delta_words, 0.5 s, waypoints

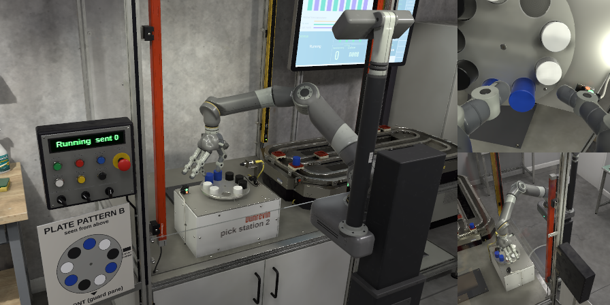R -55 768 1751, 0 100 0, -76 0 -65, 55, tips 0 -40 176, 30 125 157, 0 38 178, -30 122 159. Base. Camera 1833, 1 36 93, 100 -3 0

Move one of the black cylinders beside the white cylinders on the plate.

R right 83 down 10 away 81 ccw 35 open 1t500500500i500500500m500500500r500502498 B500500500
